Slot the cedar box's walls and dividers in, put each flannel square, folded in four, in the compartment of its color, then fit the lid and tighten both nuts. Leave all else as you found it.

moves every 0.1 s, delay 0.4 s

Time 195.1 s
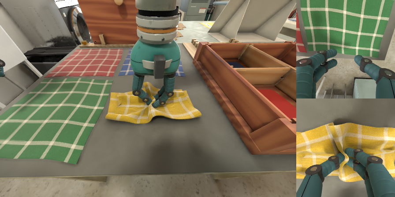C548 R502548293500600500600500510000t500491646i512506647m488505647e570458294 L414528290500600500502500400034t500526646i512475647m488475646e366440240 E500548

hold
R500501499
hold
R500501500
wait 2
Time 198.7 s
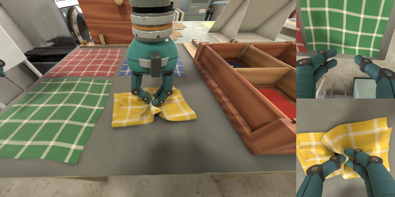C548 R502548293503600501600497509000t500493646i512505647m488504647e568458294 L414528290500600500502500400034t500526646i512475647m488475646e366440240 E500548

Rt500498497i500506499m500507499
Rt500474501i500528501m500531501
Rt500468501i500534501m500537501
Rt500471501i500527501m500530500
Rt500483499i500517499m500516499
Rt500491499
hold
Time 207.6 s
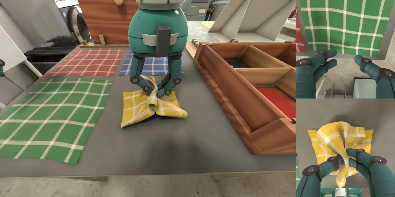C548 R503539293500600500600500509000t500491643i512508645m488509645e573453293 L414528290500600500502500400034t500526646i512475647m488475646e366440240 E500548

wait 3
R500496500
R500490500
R500484500
R501481500
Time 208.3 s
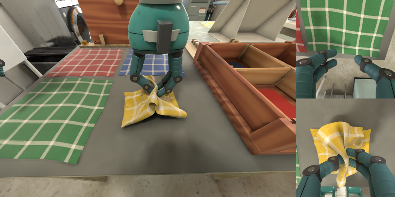C548 R503538292500600500600500509000t500491643i512508645m488509645e573452293 L414528290500600500502500400034t500526646i512475647m488475646e366440240 E500548

R501480501500501500500
R501480501500503500500
R503480501500505500500
R504480502500506500500
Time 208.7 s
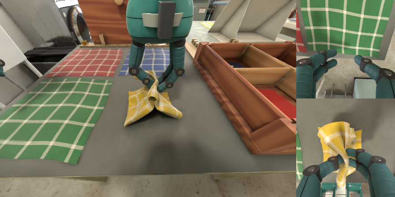C548 R503532292500600500600500509000t500491643i512508645m488509645e574449292 L414528290500600500502500400034t500526646i512475647m488475646e366440240 E500548

R505480502500506500500
R506480503500507500500e506485495
R506480503499507500500
R505480502499507500500
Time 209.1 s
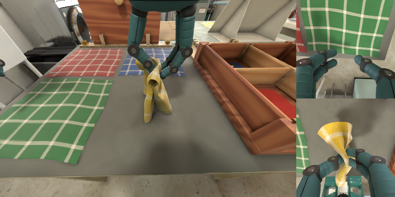C548 R504523293500600501600500502000t500491643i512508645m488509645e576443291 L414528290500600500502500400034t500526646i512475647m488475646e366440240 E500548

R505483502500506500500
R505485502500505499500
R503488502500504499500m500485493
R502491502500503500500
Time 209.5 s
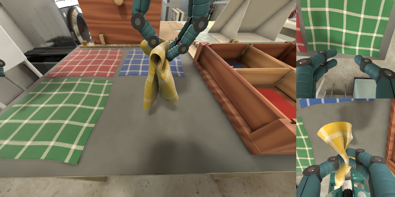C548 R507514294500600500600500492000t500491643i512508645m488509645e579438289 L414528289500600500502500400034t500526646i512475647m488475646e366440240 E500548

R502495501
R501498500500501500500
hold
hold
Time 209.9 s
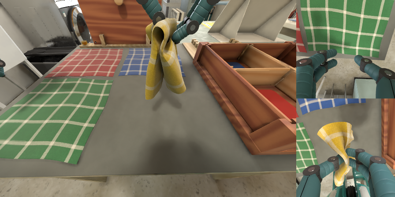C548 R508509295501600500599499486000t500491643i512508645m488509645e581435288 L414528290500600500502500400034t500526646i512475647m488475646e366440240 E500548

hold
hold
hold
hold
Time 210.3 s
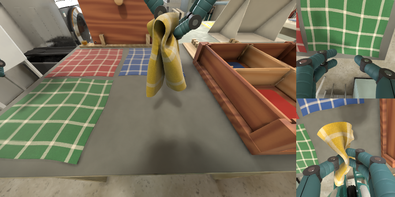C548 R509508295501600500599499485000t500491643i512508645m488509645e581434287 L414528290500600500502500400034t500526646i512475647m488475646e366440240 E500548

hold
hold
hold
hold
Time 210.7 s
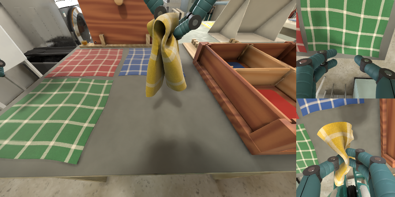C548 R509508295501600500599499485000t500491643i512508645m488509645e581434287 L414528290500600500502500400034t500526646i512475647m488475646e366440240 E500548

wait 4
E498500
E482495
E453486
E419476
E391469
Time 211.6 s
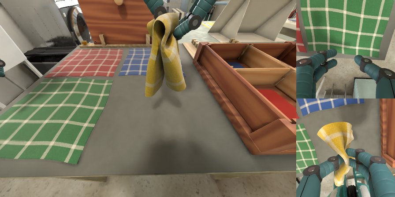C548 R509508295501600500599499485000t500491643i512508645m488509645e581434287 L414528290500600500502500400034t500526646i512475647m488475646e366440240 E500548

E377465
E381466
E402472
E437482
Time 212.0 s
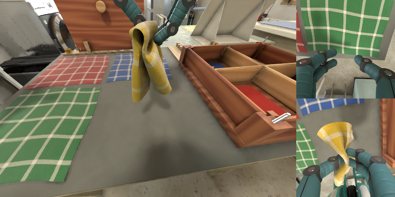C546 R500511296501600500600499496000t500491643i512508645m488509645e573438297 L407532280500600500513500401034t500526646i512475647m488475646e364443226 E487544

hold
hold
hold
hold
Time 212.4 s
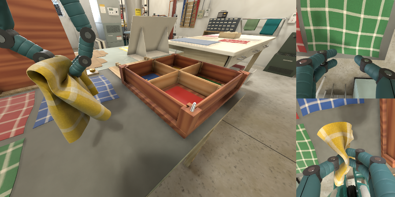C538 R468513286500600501589499545000t500491643i512508645m488509645e532439322 L395533227500600500560500420034t500526646i512475647m488475646e384445159 E459536

hold
hold
R506498506500503500500
R513495512500506500500
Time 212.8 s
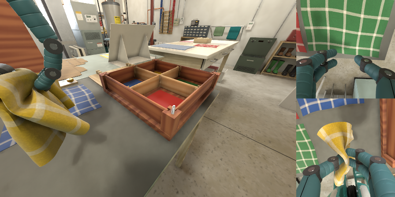C535 R460514284500600501581499559000t500491643i512508645m488509645e517440330 L397534214500600500572500430034t500526646i512475647m488475646e397446145 E455535

R521492518500509500500
R526490522500512500500
R528490523500513500500t500518490m500485493
R529490524500513500500e540491508
R529491524500512500500e540492506
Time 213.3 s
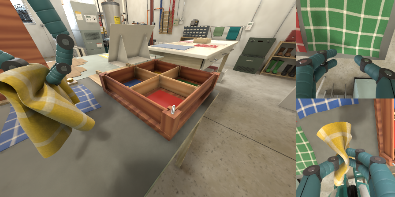C535 R465512289500600501586499552000t500491643i512508645m488509645e524439332 L397534214500600500572500431034t500526646i512475647m488475646e397446145 E455535

R529492523500512500500e540496504
R529494523500514499500e540498502
R528495524500515499500e539498500
R529499525500516499500e539501499
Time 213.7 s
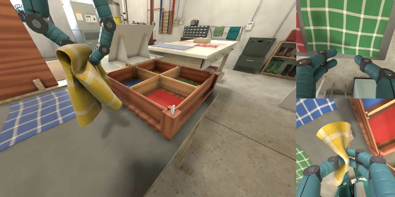C535 R478508299500600501594500534000t500491643i512508645m488508645e541436336 L397534214500600500572500431034t500526646i512475647m488475646e397446144 E455535

R529501524500515500500t500518490e539504498
R528499524500515500500e539501495
R529500524500515499500
R529497524501515500500
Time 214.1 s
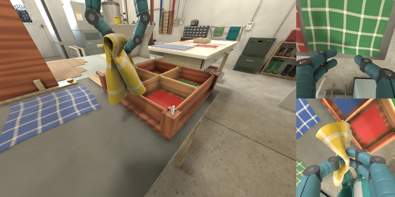C535 R490506310501600500599499512000t500492643i512508645m488508645e559436337 L397535213500600500572499431034t500526646i512475647m488475646e397446145 E455535

R530501524500516500500
R530501524500516500500
R529500523500515499500
R529500523500515499500
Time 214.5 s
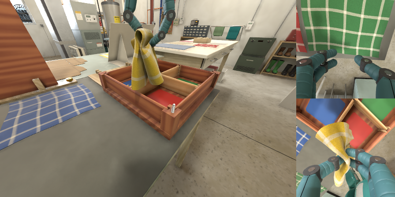C535 R505505319500600500599500489000t500492643i512508645m488508645e578437332 L398534212500600500572500431034t500526646i512475647m488475646e399446143 E455535

R529501524500515500500
R528503525500515500500
R527504527500515500500
R525506528501514499500
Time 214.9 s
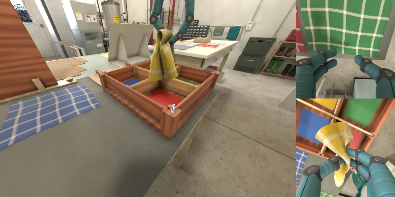C535 R517504328500600500594500465000t500492643i512508645m488508645e591437325 L397533211500600500572500431034t500526646i512475647m488475646e397445142 E455535

R523508528501514499500
R517511531500514500500
R510514533500514500500t500517491
R500517532501509500500
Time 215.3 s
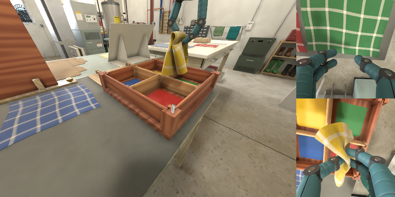C535 R529506340500600500584500445000t500492643i512507645m488508645e600439320 L397533211500600500572500431034t500526646i512475647m488475646e397445142 E455535

R491518531501503500500
R484520527e474501518
R479521523
R477521522
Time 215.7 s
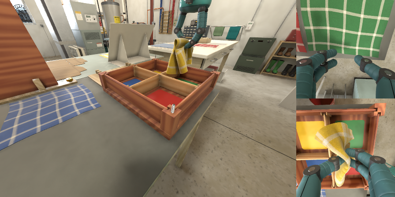C535 R533512354500600500572500431000t500493643i512507645m488508645e599440321 L397533211500600500572500431034t500526646i512475647m488475646e397445142 E455535

R479525520
R480519518
R483516515
R488513512m500485493
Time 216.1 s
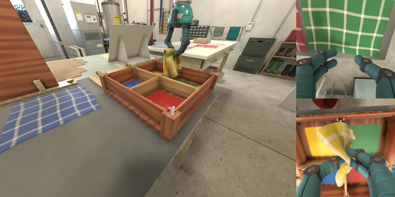C535 R525524367501600499572499431000t500493643i512507645m488508645e586444332 L397535213500600500572500431034t500526646i512475647m488475646e397446145 E455535

R492509508
R496505504
hold
hold
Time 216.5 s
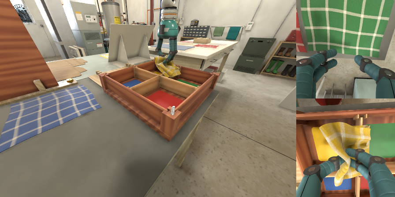C535 R517531374501600500572499431000t500493643i512507645m488508645e577448336 L397535213500600500572500431034t500526646i512475647m488475646e397446145 E455535

R500500500
hold
R498502501
R497503502
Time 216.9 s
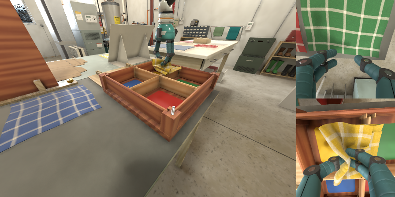C535 R516532375501600500572500431000t500493643i512507645m488508645e575449337 L397535213500600500572500431034t500526646i512475647m488475646e397446145 E455535

R496503503e494499502
R496503503e493499502
R497504502
R497502503
R497506502
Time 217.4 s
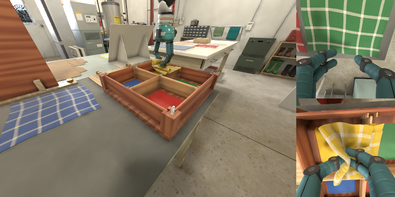C535 R516533376500600500572500431000t500493643i512507645m488508645e574449338 L397535214500600500572500431034t500526646i512475647m488475646e397446145 E455535

R497504503
R497503503
R497503503
R497504502
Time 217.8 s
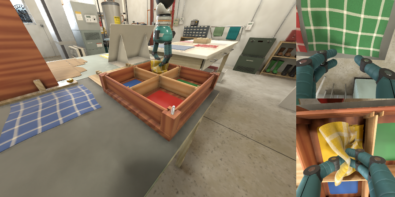C535 R514535377501600500572500431000t500493643i512507645m488508645e571450338 L397534213500600500572500431034t500526646i512475647m488475646e397446145 E455535

R497504502
R496504503
R497504503
R498504502
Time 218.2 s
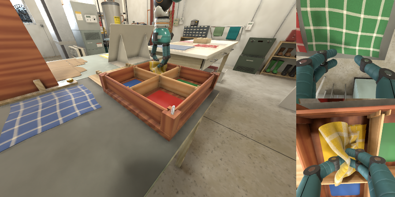C535 R513536379501600500572500431000t500493643i512507645m488508645e570451339 L397534213500600500572500431034t500526646i512475647m488475646e397446145 E455535

R498504502
R497504502
R497505503
R498505503
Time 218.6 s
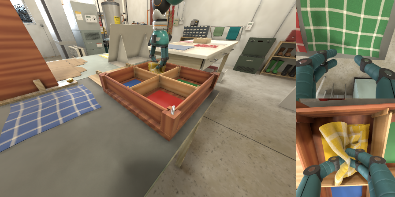C535 R511538380501600500572500431000t500493643i512507645m488508645e568452339 L397534214500600500572500431034t500526646i512475647m488475646e397446145 E455535

R499504502
R498504502
R497505502
R497505502
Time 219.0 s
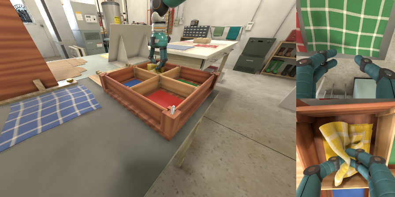C535 R510540381501600500572500431000t500493643i512507645m488508645e566453340 L397534214500600500572500431034t500526646i512475647m488475646e397446145 E455535

R498505502
R498505502
R498505502
R498505502
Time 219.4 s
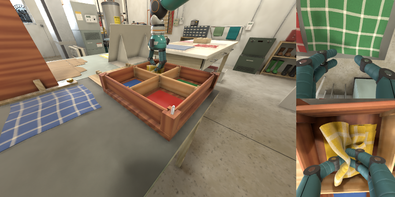C535 R509542382501600500572500431000t500493643i512507645m488508645e564455340 L397534214500600500572500431034t500526646i512475647m488475646e397446145 E455535

R498505502
R499505501
R499503501
hold
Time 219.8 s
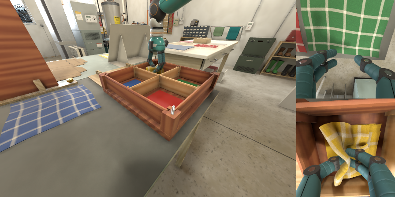C535 R508544383500600500572500431000t500493643i512507645m488508645e562456341 L397534214500600500572500431034t500526646i512475647m488475646e397446145 E455535

hold
hold
Rt500515492i500486493m500487494
Rt500505497i500496497m500496497
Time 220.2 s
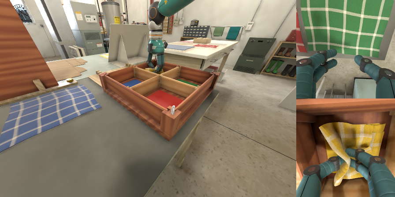C535 R508546383500600500572500431000t500493643i512507645m488508645e562457341 L397534214500600500572500431034t500526646i512475647m488475646e397446145 E455535

Rt500491502i500508501m500508501
Rt500486503i500513501m500513501
Rt500484503i500514502m500514502
Rt500492502i500508501m500508501
Rt500497500i500503500m500503500
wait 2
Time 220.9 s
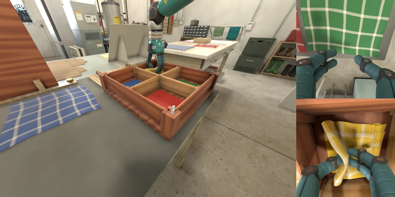C535 R508546383500600500572500431017t500483645i512516646m488516646e562457341 L397534214500600500572500431034t500526646i512475647m488475646e397446145 E455535

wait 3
R499496501
R498491502
R496488504
R495487505
R495486505
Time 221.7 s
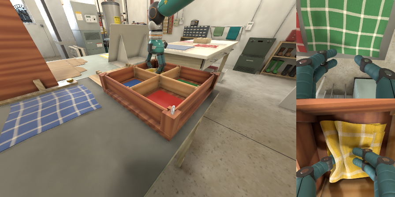C535 R508545383501600500572500431027t500477645i512521646m488521646e562457341 L397534214500600500572500431034t500526646i512475647m488475646e397446145 E455535

R494486506
R494485505
R496485504
R498484502
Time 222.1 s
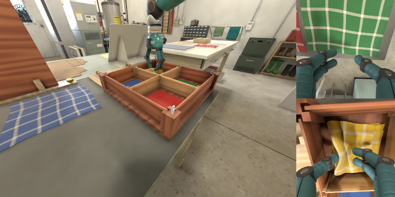C535 R506540385500600500572500431027t500477645i512521646m488521646e560455341 L397534214500600500572500431034t500526646i512475647m488475646e397446145 E455535

R499484501
R501483498500499500500
R502484496500498500500
R502485494500497500500
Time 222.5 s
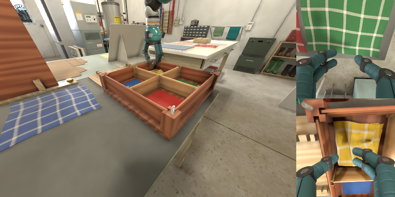C535 R504533387500600500572500431027t500477645i512521646m488521646e559453341 L397534214500600500572500431034t500526646i512475647m488475646e397446145 E455535

R503486492500497500500
R503485491500497500500
R503485491e507489497
R503487492499498500500
